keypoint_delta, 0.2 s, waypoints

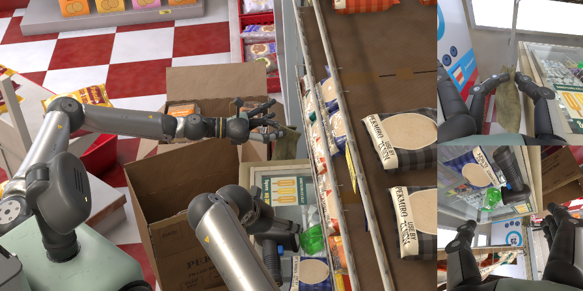R -20 1101 1127, 23 79 57, -93 0 37, 122, tips 0 -71 145, 23 69 147, 0 69 147, -23 69 147. L 33 1223 1615, 99 14 -2, -1 -1 -100, 3, tips 0 14 146, 23 -105 127, 0 -6 144, -23 -104 128. Camera 2109, -7 61 79, 99 11 0

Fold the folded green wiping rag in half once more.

R500500500496500502504500498t500500500i500500500m500500500r500500500 L500500500500500505500500496t500495498i500499499m500506497r500500500
